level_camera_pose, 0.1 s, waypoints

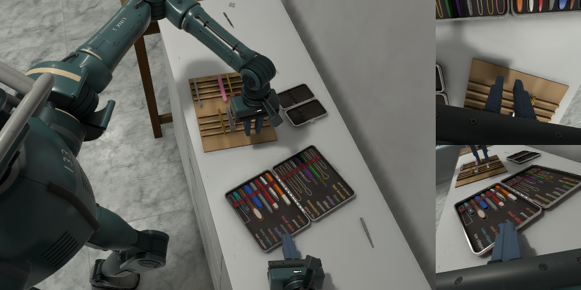R 167 929 322, -4 39 92, 100 -1 5, 0. L 98 898 609, 2 100 -4, -96 1 -27, 17. Base. Camera 1747, 1 85 53, 100 -1 0
R542732330496539592600499505000 L524724402502600496404501473017 B500500500

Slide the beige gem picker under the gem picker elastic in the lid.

R542734330495540591600499505000 L523726417501600498403501477017
